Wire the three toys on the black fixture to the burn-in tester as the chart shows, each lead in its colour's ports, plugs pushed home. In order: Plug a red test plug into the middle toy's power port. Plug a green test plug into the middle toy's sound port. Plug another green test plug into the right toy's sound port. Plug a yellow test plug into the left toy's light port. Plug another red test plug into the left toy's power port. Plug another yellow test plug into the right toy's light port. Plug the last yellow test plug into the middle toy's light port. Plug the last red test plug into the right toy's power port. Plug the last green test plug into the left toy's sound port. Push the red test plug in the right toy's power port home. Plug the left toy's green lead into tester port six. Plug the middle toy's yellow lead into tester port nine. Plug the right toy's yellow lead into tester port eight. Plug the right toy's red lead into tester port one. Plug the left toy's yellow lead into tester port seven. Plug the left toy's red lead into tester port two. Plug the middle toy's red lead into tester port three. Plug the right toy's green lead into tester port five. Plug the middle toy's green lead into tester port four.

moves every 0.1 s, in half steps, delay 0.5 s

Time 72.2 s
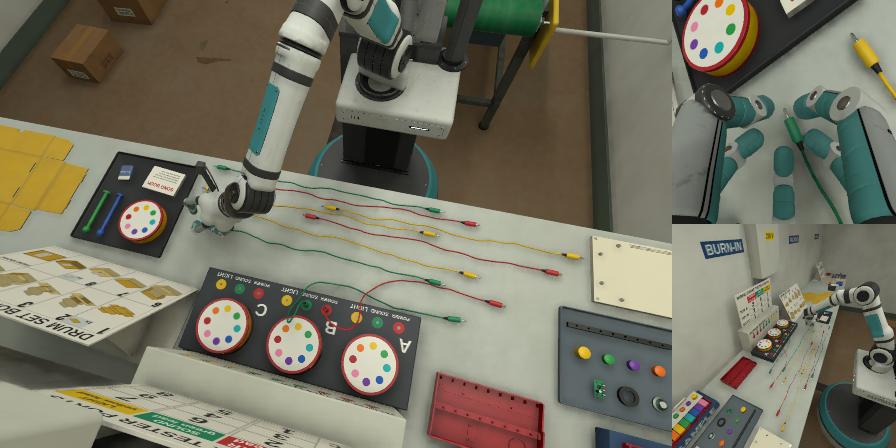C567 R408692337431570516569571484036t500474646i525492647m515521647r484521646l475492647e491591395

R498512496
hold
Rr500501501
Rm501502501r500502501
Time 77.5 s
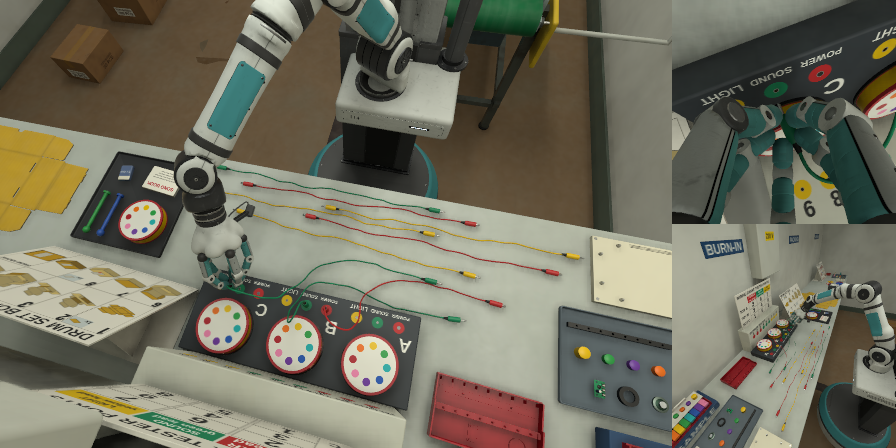C567 R433683295505582443511443419017t500484647i515495646m511513647r489513647l485495646e485591399

R497512499
R497512497r511498496
R498510496
hold
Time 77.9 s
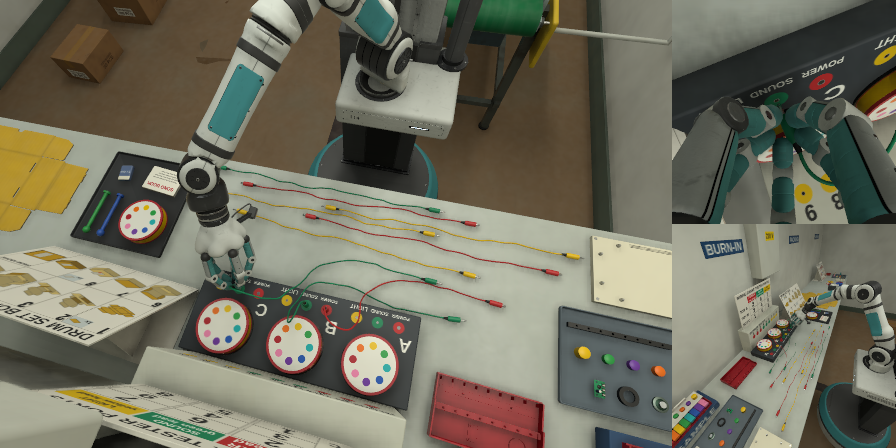C567 R433686295506579440510439421017t500484647i515495646m511513647r489513647l485495646e484591399

Rm489499496r512498495
hold
hold
R498510501m488499496
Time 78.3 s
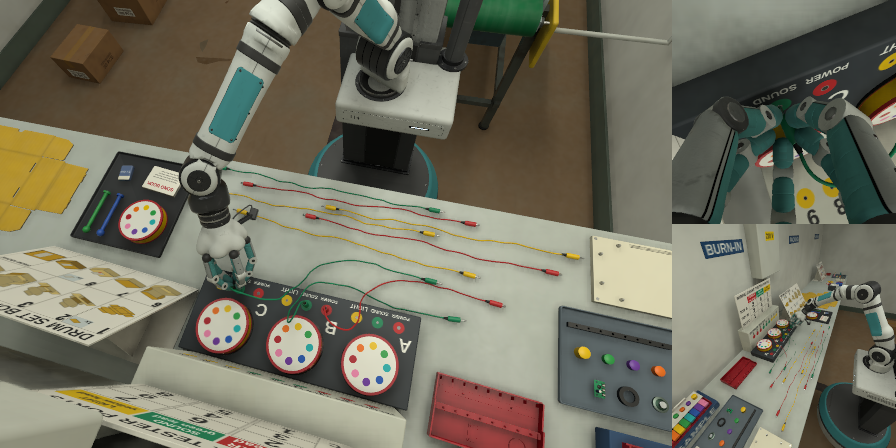C567 R433687295506579440510439421017t500484647i515495646m511513647r490513647l485495646e483591399

R499512503502500499500
R497514503506500500500
R496514502509500501500m488498496
R498512496515500500500
R500510496522500502500m487497496r513496495
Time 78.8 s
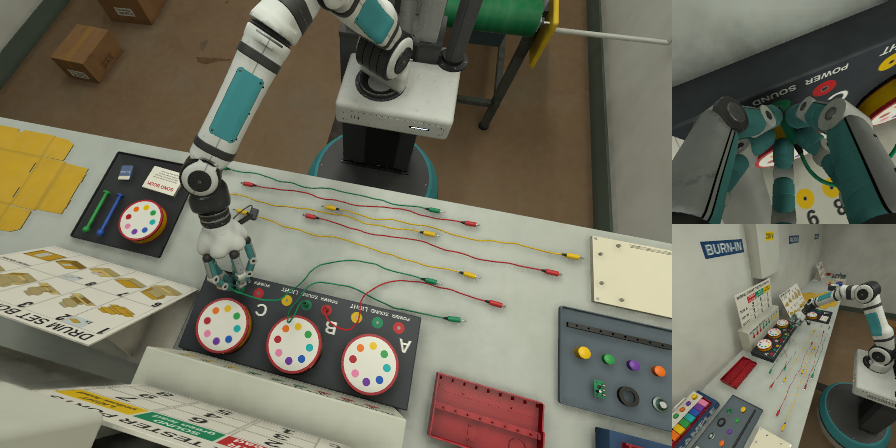C567 R434687295506579439510439421017t500484647i515495646m511513647r490513647l485495646e484591399

R500510494522500502500
R498512496520500501500
R498514496513500501500r513496494
Rm487497495
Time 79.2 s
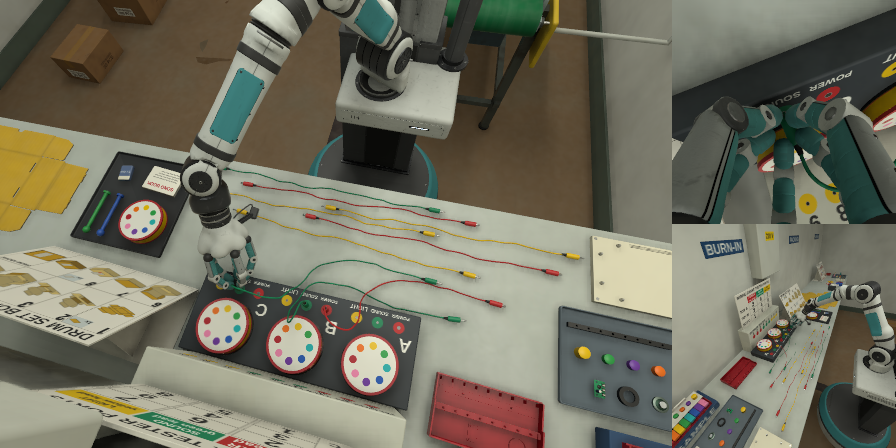C567 R433688296506581441511441420018t500484647i515495646m511514647r490514647l485495646e484592398

hold
Rr514496494
R497512499504500498500t500498500i502500500m488498495r513497494l498499500
R497508497t500495500i505499500m490502495r511500494l494498500
